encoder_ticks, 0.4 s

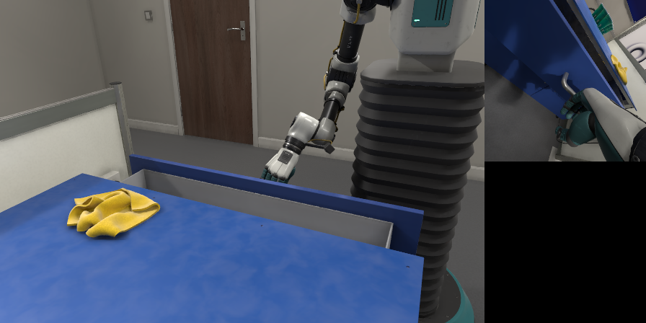R joints -33 14 106 -16 -37 22, 251 -344 38, -1 -24 -97, 100 -8 1, 25, tips 15 27 125, 21 67 125, 4 66 125, -12 67 122, -27 69 109. Torso joints 339. Camera 1156 29 578, -80 -44 -40, -46 88 -4
1673,2208,3258,1865,1623,2294,25,15,27,125,21,67,125,4,66,125,-12,67,122,-27,69,109,339

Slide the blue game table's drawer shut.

1843,2179,3181,1920,1541,2195,26,15,27,125,21,67,125,4,70,126,-12,67,122,-27,69,109,339
